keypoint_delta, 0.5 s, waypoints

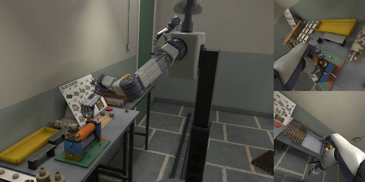R 209 186 1913, 0 100 0, -91 0 40, 96, tips 15 -12 123, 21 106 124, 4 106 125, -13 107 122, -28 104 102. L -259 540 1193, 0 100 0, 75 0 66, 5, tips -1 -33 124, 31 -62 125, 6 -44 70, -10 -42 62, -22 -40 57. Base. Camera 701, 1 30 95, 100 -4 0

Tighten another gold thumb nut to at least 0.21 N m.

R500500500 L500501500509500508491500492t517507500i484493500m500500500r500500500l500500500 B500500500
